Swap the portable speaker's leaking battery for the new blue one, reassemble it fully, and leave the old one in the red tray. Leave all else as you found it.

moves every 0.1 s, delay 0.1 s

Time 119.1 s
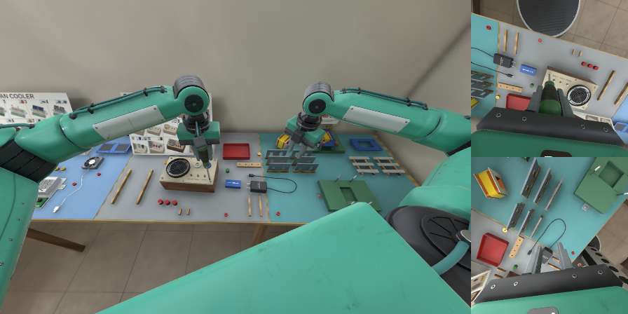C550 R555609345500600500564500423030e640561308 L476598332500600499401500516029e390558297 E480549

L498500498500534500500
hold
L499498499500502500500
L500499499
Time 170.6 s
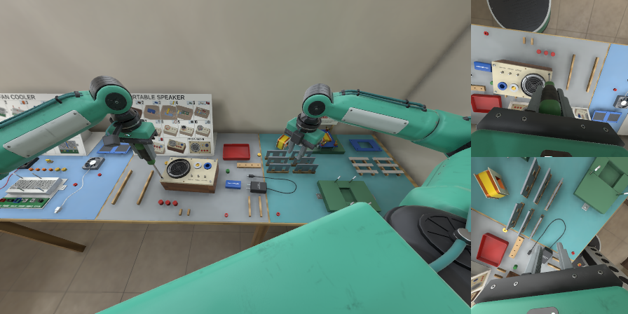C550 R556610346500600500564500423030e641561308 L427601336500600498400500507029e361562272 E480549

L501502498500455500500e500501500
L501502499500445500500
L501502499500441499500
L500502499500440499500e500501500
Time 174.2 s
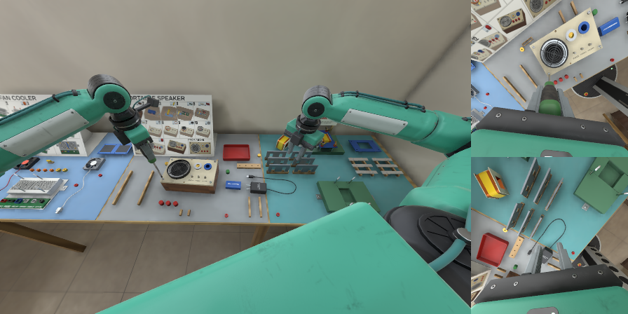C550 R556611346500600500564500423030e641561308 L428599337502600501564500424029e361561272 E480549

L500499497500558500500
L500499497500557500500e501498502
Re499504502 L499499497500557500500
L498498498500557500500
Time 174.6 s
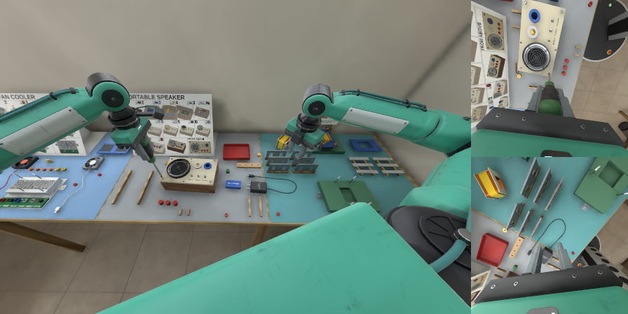C550 R556610345500600499564500423030e640561308 L428597337502600499473500404029e361558271 E480549

L498498498500557500500
L499501497500557500500
L499500498500558500500
L498500498500558500500
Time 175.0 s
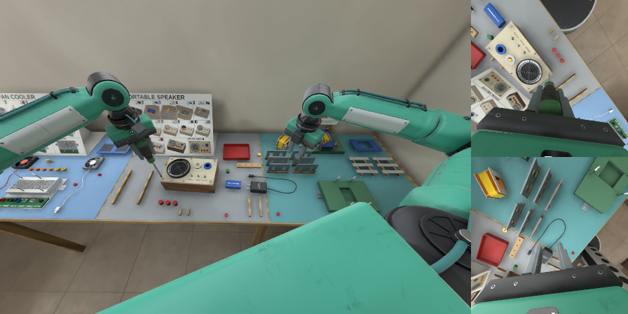C550 R556610346500600500564500423030e641561308 L428598336502600498415500448029e361560272 E480549

L498500499500554500500e501498501
L499500498500533500500
L499499498500512500500
hold
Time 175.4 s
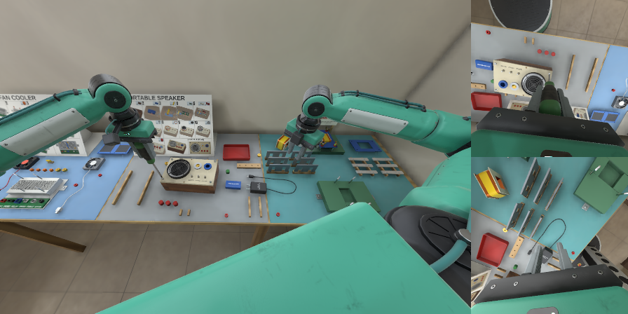C550 R556611346500600500564500423030e641561308 L427599336500600498400500508029e361560272 E480549

hold
L500504499
L500509499500496500500
L501507498500476500500
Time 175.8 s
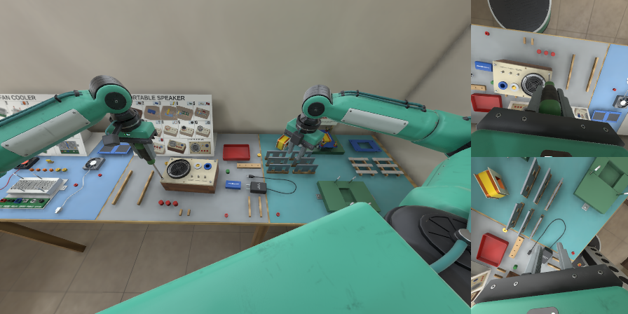C550 R556611346500600500564500423030e641561308 L427601336500600498400500507029e361561272 E480549

L501503498500455500500
L501502499500445500500
L501502499500442499500e500502500
L500502499500441499500
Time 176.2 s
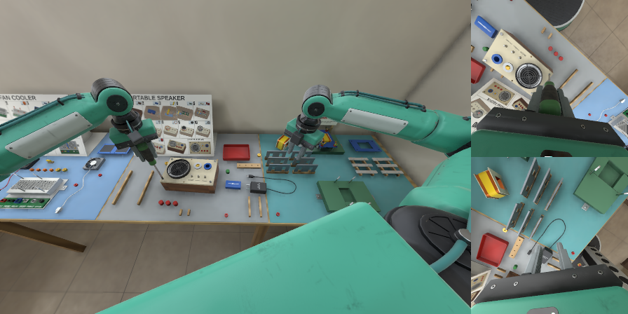C550 R556611346500600500564500423030e640561308 L428601337501600498416500445029e361562272 E480549

L500502499500441499500
L500502500500441499500e500500500
L500502500500442500500
L500502500500442500500
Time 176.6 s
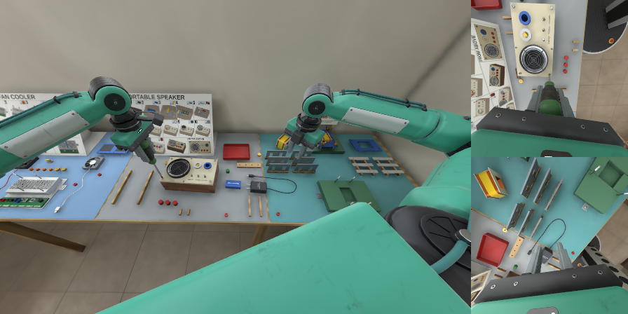C550 R556610346500600500564500423030e640561308 L428600337502600500488501401029e361561272 E480549

L500502500500442499500
L499502500500441499500e500500500
L499502500500442499500
L499502500501441499500
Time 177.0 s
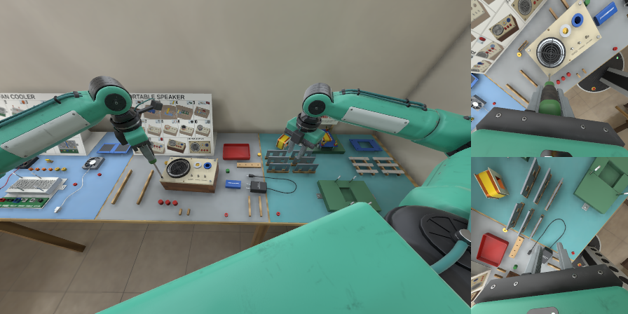C550 R556610346500600500564500423030e640561308 L428600338501600502568500426029e361561272 E480549

L498502499501441499500
L498502499501442499500
L498502499500442499500e500501500
L498502499500442499500
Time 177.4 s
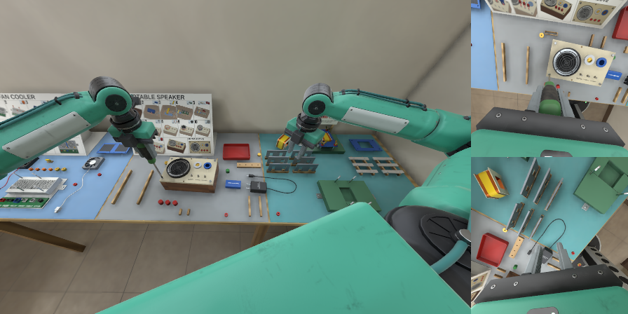C550 R556610346500600500564500423030e640561308 L427600338499600503600500504029e361562272 E480549

L498502498501442500500
L499502498501441500500e501503501
L498502498501442499500
L498502498501442499500e501501501
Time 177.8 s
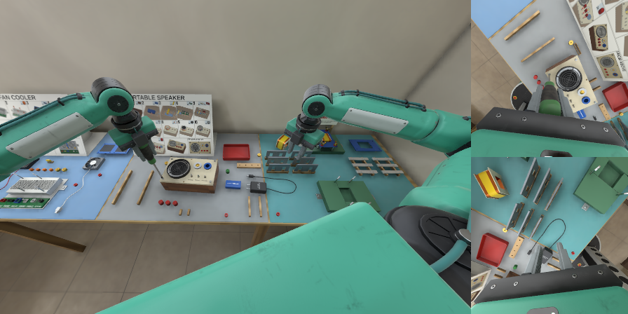C550 R556611346500600500564500423030e640561308 L427601338498600501562500578029e361563272 E480549

L499501497501445500500
L499496498500467500500
L499490499500493500500
L499490499500523500500
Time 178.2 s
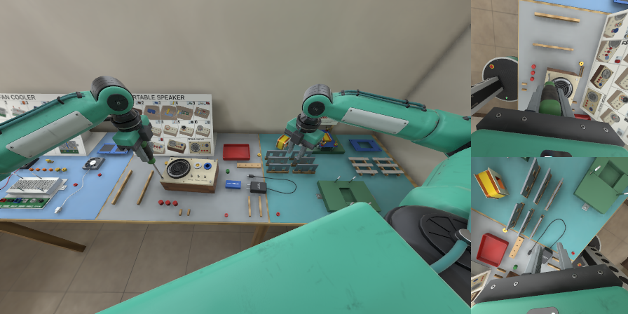C550 R556611346500600500564500423030e640561308 L426600337498600500506501600029e362562272 E480549

L500495499500545500500
L501498500500555500500
L501499500500558500500e500499500
L501499500499558500500
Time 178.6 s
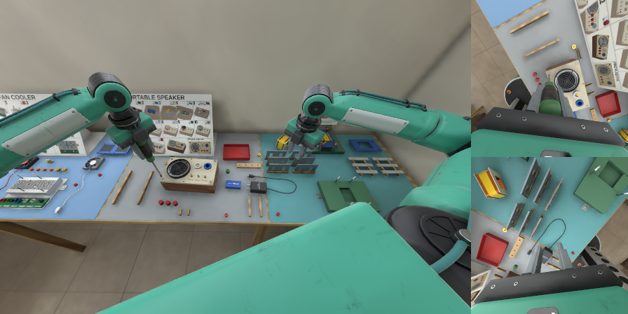C550 R556611346500600500564500423030e641561308 L427598338498600502574500568029e362561272 E480549

L500499499499557500500
L501499499500557500500e499499499
L501499498500557500500
L501499498500558500500
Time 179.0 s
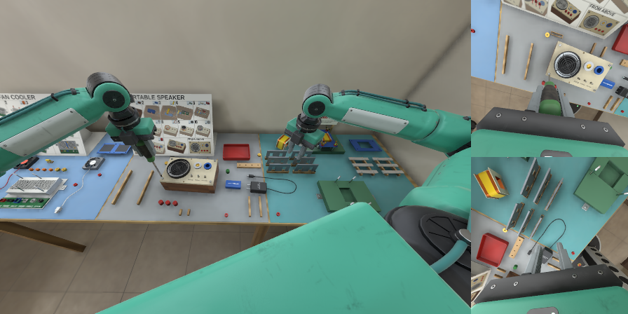C550 R556610346500600500564500423030e641561308 L427598338500600503600500499029e361561272 E480549

L501500498499558500500
L501499498499557500500
L501499497500558500500e500499500
L500499497500557500500
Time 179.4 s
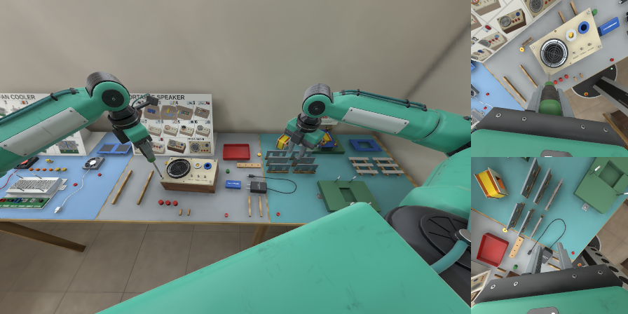C550 R556610346500600500564500423030e641561308 L428598337502600501564499423029e361562272 E480549

L499499497500557500500
L500499497500557500500
L499499497500557500500e501499501
Re500503501 L499499497500558500500
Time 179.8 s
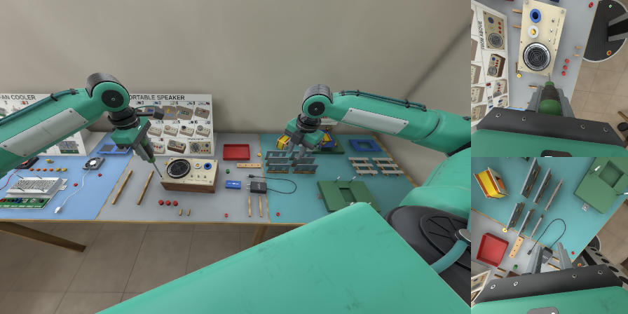C550 R556611346500600500564500423030e641561308 L428598337503600500484500401029e361562272 E480549

L499499498500557500500
L499499498500557500500e501499502
L498499498500557500500
L498500498500558500500
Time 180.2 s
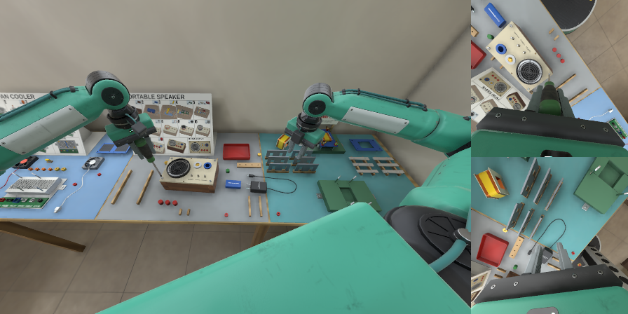C550 R556609345500600500564500423030e640561308 L427597336501600498410500457029e361560272 E480549

L498500498500554500500
L498500498500534500500
L499500498500513500500
hold
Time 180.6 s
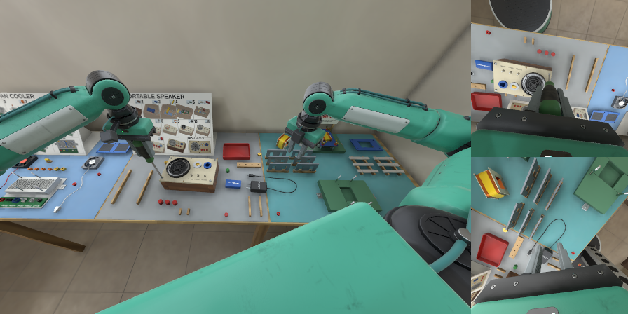C550 R556609346500600500564500423030e640561308 L427597336500600498400500507029e362561272 E480549

hold
L500504499
L500509499500496500500
L500507499500477500500
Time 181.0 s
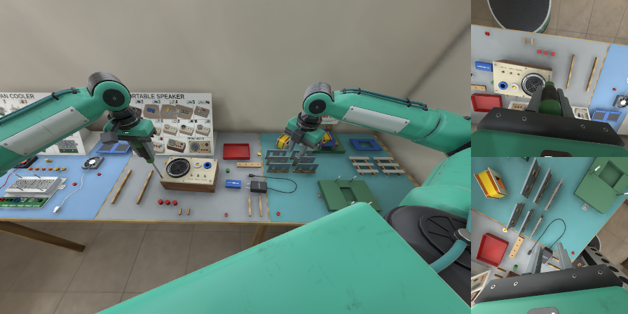C550 R556609346500600500564500423030e640561308 L427599336500600498400500507029e361561272 E480549

L501502499500456500500
L501502499500445500500
L501502499500443499500e499500499
L500502499500442499500
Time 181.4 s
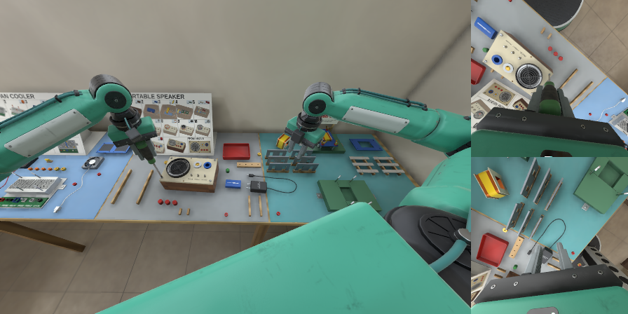C550 R556609346500600500564500423030e640561308 L428599337501600498415500447029e362563272 E480549

L501502499500442499500
L501502500500443500500
L500502500500443500500
L500502500500443499500e500500500
